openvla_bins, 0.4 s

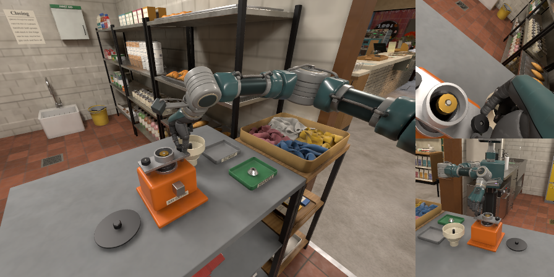R -84 23 579, 1 88 48, -60 -38 71, 16, tips 15 25 124, 15 68 125, 6 43 75, -10 40 66, -22 39 60. Base. Camera 467, -1 -88 -48

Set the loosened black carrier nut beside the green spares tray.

128 128 128 128 128 128 0 129 142 124 130 113 124 128 128 125 128 128 125 128 128 126 128 128 128
